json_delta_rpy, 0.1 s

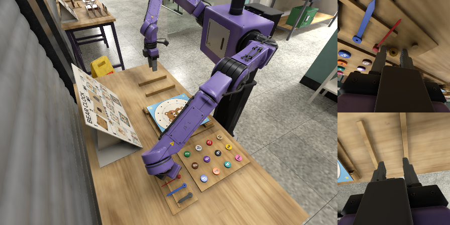R 459 -108 134, 0 1 -100, 17 -99 -1, 40. L 548 479 24, -26 -19 -95, 60 -80 -1, 33. Base. Camera 636 738 646, -21 -65 -73, -95 32 -2

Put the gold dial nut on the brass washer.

{"left": {"position": {"x": 0.1, "y": 0.2, "z": -0.3}, "rotation": {"roll": 0.0, "pitch": 0.0, "yaw": -0.2}, "grip": 0.16}}
